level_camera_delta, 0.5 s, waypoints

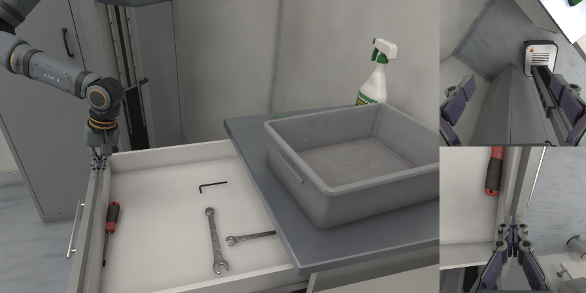R -327 506 658, -28 96 -2, -89 -26 -38, 0. L 212 112 1201, 0 100 0, -53 0 -85, 106. Camera 650, 0 55 84, 100 0 0

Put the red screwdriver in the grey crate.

R538557544496498497500 L501501501500500500500
